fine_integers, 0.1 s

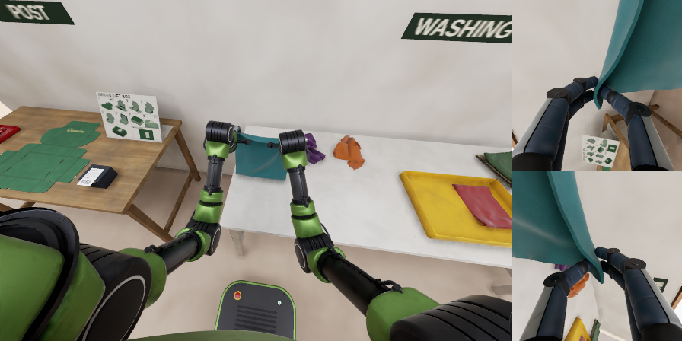R 716 -56 327, 93 -6 -36, 36 -2 93, 0, tips 0 -8 146, 12 6 148, -12 8 148. L 723 185 331, 93 -3 -37, -37 2 -93, 0, tips 0 10 146, 12 -6 148, -12 -8 148. Base. Head 8 52. Camera 109 11 861, 61 9 -79, 14 -99 0
71590,-5638,32665,15159,14204,9697,0,0,-799,14622,1151,569,14813,-1152,771,14759,72273,18539,33053,-14594,15188,-10228,0,0,983,14639,1152,-604,14787,-1151,-841,14805,0,0,0,1396,9073

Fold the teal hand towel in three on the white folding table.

73459,-5653,32651,15215,14278,9620,0,0,849,13828,1151,-855,14161,-1151,-475,14133,74241,18535,33029,-14676,15253,-10185,0,0,-687,13831,1151,801,14117,-1152,664,14149,-16,1,0,1399,9072
